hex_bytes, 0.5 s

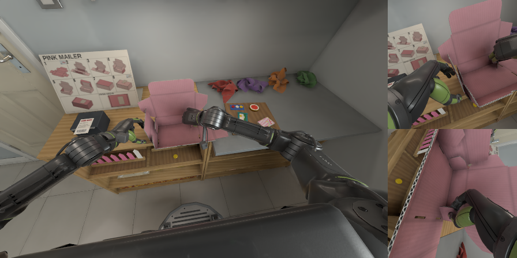R -4 498 436, 15 79 60, -97 0 24, 0, tips 14 44 121, 20 57 124, 6 54 123, -10 43 56, -22 42 51. L -215 448 325, 39 87 30, 15 26 -95, 55, tips 15 -12 125, 23 -82 126, 7 -82 126, -10 -40 66, -21 -39 59. Base. Head -8 52. Camera 542, 0 79 62, 100 0 0

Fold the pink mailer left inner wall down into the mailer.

83E800845800800800FFF80080080080080080080080080080080080080080080084194687ABC08699193427FE85C7FF80A7707F98017A37FF800800800800800800800800800800800
